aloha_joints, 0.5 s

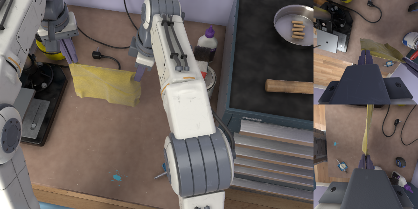R joints -21 23 76 14 76 -72, 703 37 241, 0 25 -97, 100 0 0, 2. L joints 3 17 76 0 87 21, 700 208 279, 0 0 -100, 42 -91 0, 2. Torso joints 556. Camera 294 -100 924, 44 10 -89, 19 -98 -1
[0.057, 0.293, 1.328, 0.003, 1.523, 0.371, 0.03, -0.364, 0.394, 1.330, 0.243, 1.333, -1.252, 0.03, 0.556]

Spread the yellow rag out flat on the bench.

[0.060, 0.322, 1.330, 0.003, 1.485, 0.113, 0.05, -0.390, 0.446, 1.205, 0.170, 1.418, -1.200, 0.04, 0.556]
